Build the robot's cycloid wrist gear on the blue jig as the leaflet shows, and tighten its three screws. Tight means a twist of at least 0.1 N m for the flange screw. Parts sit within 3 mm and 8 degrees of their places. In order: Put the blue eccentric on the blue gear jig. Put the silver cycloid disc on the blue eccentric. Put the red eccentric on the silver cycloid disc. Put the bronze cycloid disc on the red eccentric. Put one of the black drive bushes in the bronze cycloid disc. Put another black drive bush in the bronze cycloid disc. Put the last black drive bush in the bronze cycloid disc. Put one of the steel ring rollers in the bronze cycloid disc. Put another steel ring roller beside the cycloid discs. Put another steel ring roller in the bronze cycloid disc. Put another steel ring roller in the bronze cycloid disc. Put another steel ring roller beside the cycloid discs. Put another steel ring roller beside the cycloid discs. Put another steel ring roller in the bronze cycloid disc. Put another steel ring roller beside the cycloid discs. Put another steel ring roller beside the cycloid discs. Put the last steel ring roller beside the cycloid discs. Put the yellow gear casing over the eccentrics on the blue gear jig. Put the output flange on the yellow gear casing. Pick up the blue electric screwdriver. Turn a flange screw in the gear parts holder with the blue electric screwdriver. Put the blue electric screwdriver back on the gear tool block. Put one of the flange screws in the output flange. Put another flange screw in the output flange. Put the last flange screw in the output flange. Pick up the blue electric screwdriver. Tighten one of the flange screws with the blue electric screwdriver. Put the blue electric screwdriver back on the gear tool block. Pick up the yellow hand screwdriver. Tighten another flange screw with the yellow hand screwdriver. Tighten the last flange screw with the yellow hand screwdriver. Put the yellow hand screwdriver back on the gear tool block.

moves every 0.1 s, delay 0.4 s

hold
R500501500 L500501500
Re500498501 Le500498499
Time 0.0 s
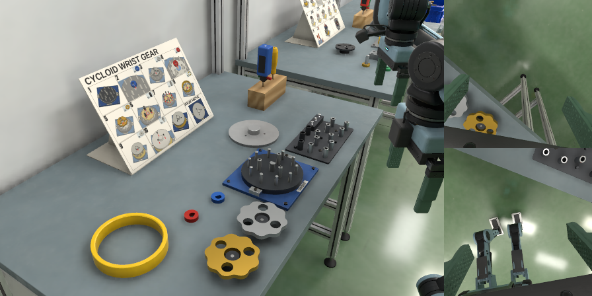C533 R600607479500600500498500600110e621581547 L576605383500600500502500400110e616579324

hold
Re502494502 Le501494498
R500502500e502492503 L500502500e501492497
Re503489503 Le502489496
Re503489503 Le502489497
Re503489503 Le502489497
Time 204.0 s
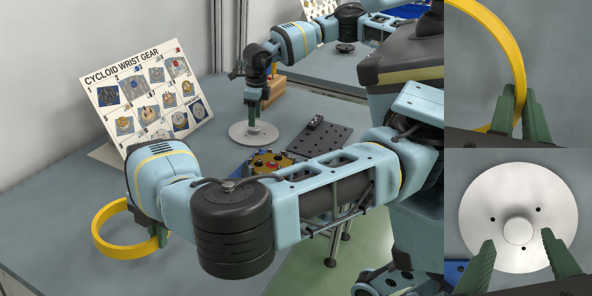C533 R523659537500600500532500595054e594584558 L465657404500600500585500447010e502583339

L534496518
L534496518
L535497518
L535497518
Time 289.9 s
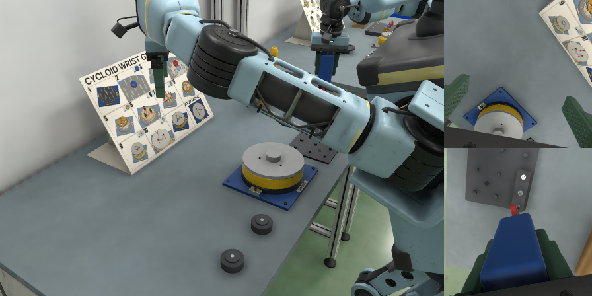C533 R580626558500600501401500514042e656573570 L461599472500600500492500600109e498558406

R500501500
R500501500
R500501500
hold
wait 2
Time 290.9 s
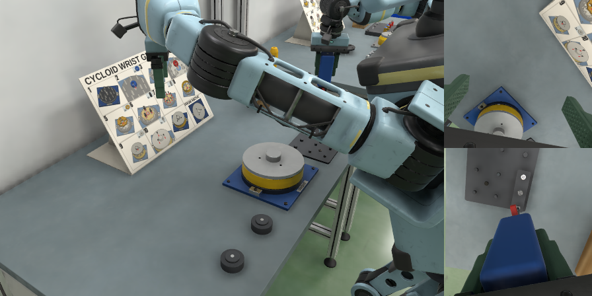C533 R580627558500600501401500514042e656573570 L461599472500600500492500600109e498558406

hold
hold
hold
hold
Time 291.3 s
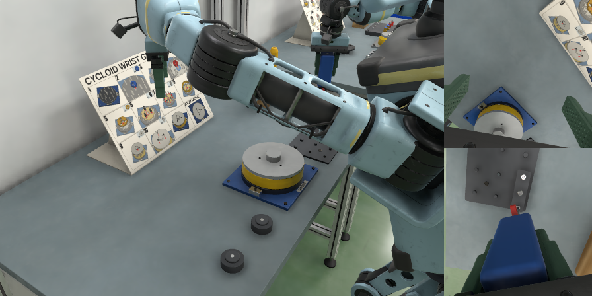C533 R580627558500600501401500514042e656573570 L461599472500600500492500600109e498558406

hold
R500499500
R500498500
hold
R500497500
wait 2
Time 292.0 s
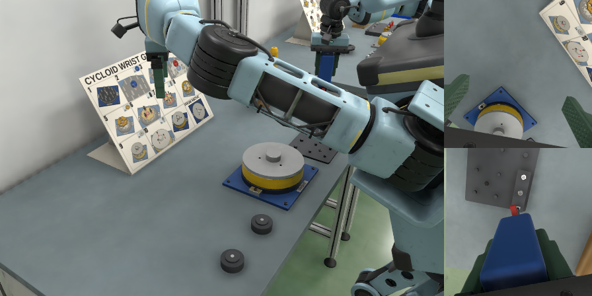C533 R580627558500600501401500514042e656573570 L461599472500600500492500600109e498558406

R501499500
hold
hold
hold
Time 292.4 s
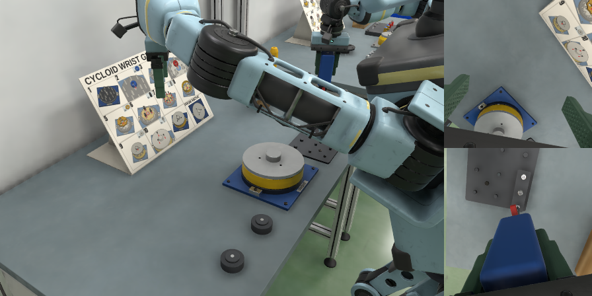C533 R580626558500600501401500514042e656573570 L461599472500600500492500600109e498558406

hold
R500500500
hold
R500501500
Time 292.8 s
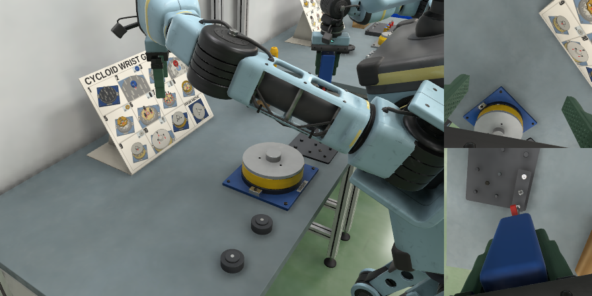C533 R581626558500600501401500514042e657573570 L461599472500600500492500600109e498558406

R500501500
R500501500
hold
R500501500
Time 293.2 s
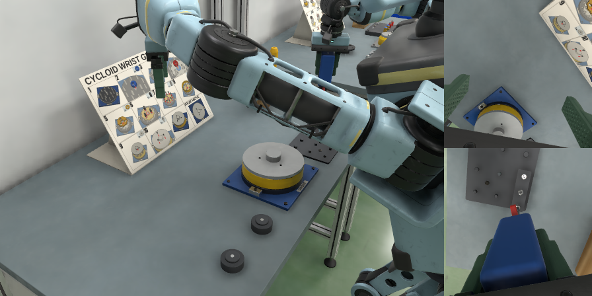C533 R581627558500600501401500514042e657573570 L461599472500600500492500600109e498558406

hold
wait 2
R500500500
hold
hold
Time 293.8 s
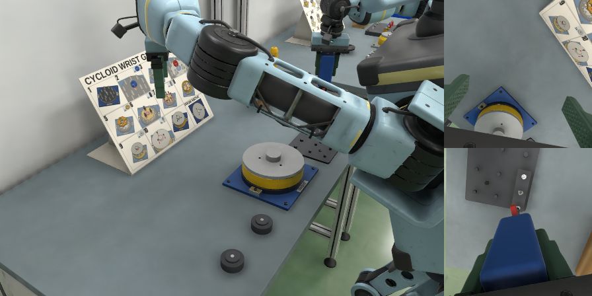C533 R581627558500600501401500514042e657573570 L461599472500600500492500600109e498558406

hold
hold
hold
hold
R500499500
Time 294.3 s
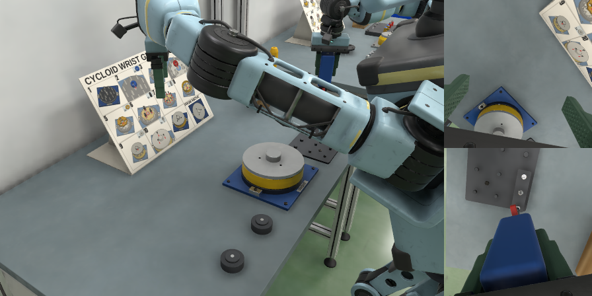C533 R581627558500600501401500514042e657573570 L461599472500600500492500600109e498558406

hold
R500498500
hold
R501498499
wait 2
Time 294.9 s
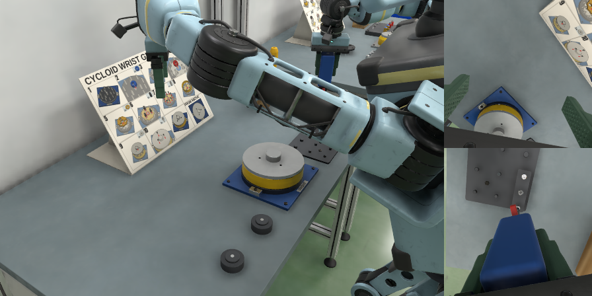C533 R581627558500600501401500514042e657573570 L461599472500600500492500600109e498558406

hold
hold
hold
hold
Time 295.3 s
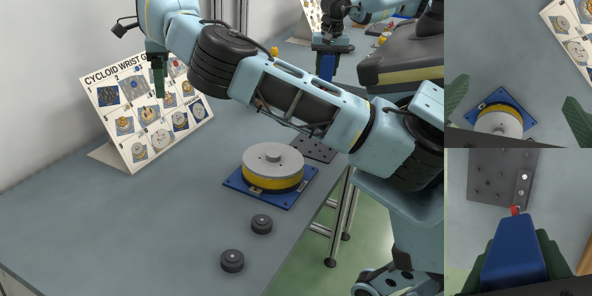C533 R581626558500600501401500514042e657573570 L461599472500600500492500600109e498558406

hold
R500500499
R501501499
hold
R500501500
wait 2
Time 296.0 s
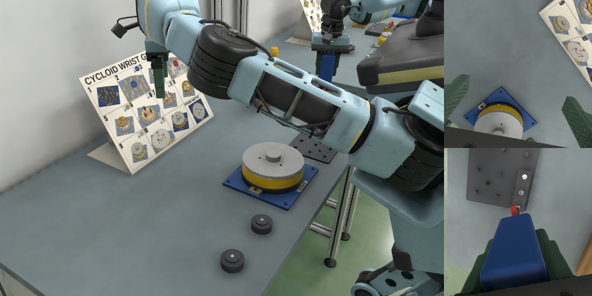C533 R581627558500600501401500514042e657574570 L461599472500600500492500600109e498558406

hold
hold
R500500500
hold
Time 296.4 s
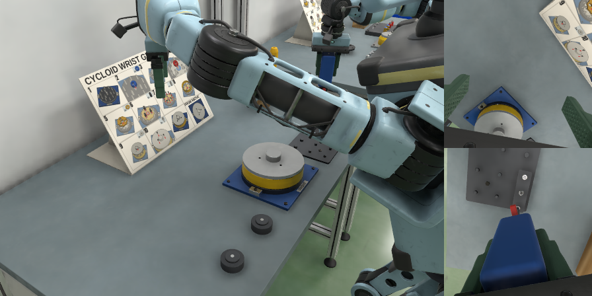C533 R581627558500600501401500514042e657574570 L461599472500600500492500600109e498558406

hold
hold
hold
hold
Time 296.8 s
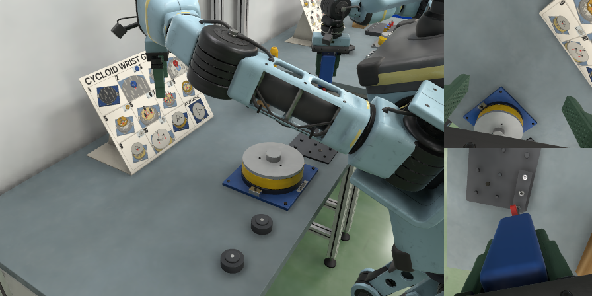C533 R581627558500600501401500514042e657574570 L461599472500600500492500600109e498558406

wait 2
R500499500
hold
R500498500
R500497500
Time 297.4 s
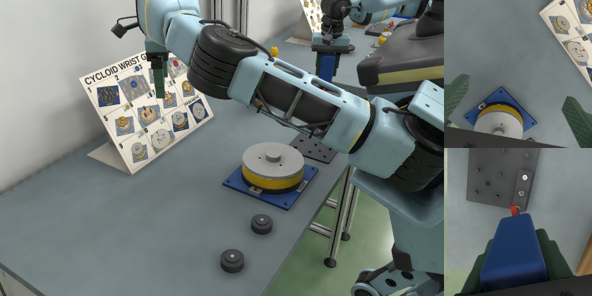C533 R581627558500600501401500514042e657574570 L461599472500600500492500600109e498558406

hold
hold
hold
hold
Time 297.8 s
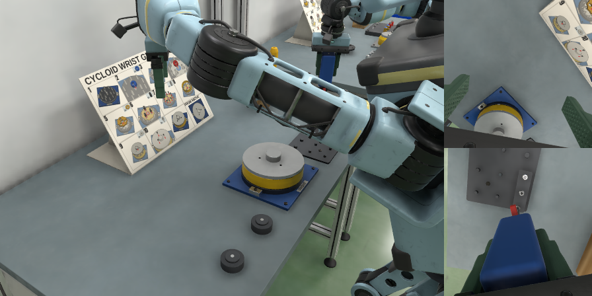C533 R581626558500600501401500514042e657574570 L461599472500600500492500600109e498558406

R500499499
hold
hold
R500500500
hold
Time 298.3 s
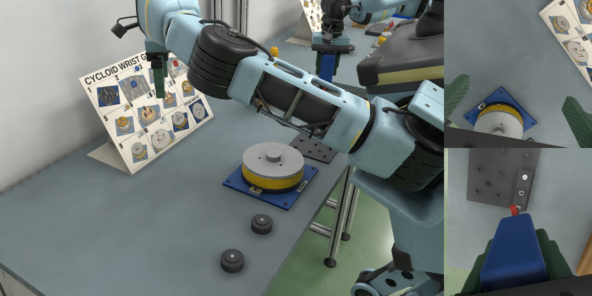C533 R581626558500600501401500514042e657573570 L461599472500600500492500600109e498558406

R500501500
hold
R500501500
hold
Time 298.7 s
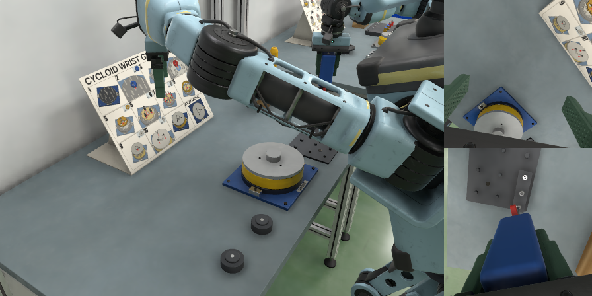C533 R581626557500600501401500514042e657574570 L461599472500600500492500600109e498558406

hold
hold
hold
hold
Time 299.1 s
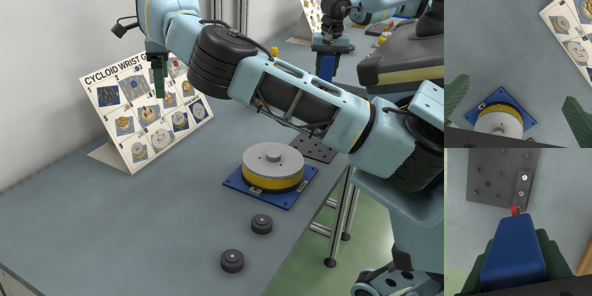C533 R581627557500600501401500514042e657574570 L461599472500600500492500600109e498558406

hold
hold
hold
R500500500
